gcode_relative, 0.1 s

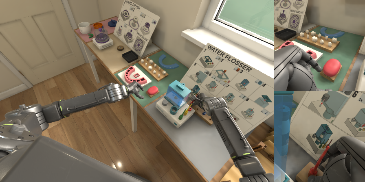R 615 -116 41, 9 35 -93, 97 -24 0, 12, tips 13 22 104, 12 57 106, 5 36 62, -8 34 55, -18 33 50. L 520 156 110, 23 -60 -77, -93 -36 1, 24, tips 13 -14 104, 13 -64 105, 5 -37 62, -8 -34 56, -18 -33 50. Base. Camera 123 28 684, 56 22 -80, 37 -93 0

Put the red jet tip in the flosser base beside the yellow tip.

T1 G91 G1 X0.0 Y0.1 Z-0.9 A0.0 B0.0 C0.0 S4.5
T1 M100 (thumb) 0.0 1.0 0.0
T1 M100 (index) 0.5 -1.8 0.0
T2 G91 G1 X0.0 Y0.0 Z0.0 A0.0 B0.0 C0.0 S24.1
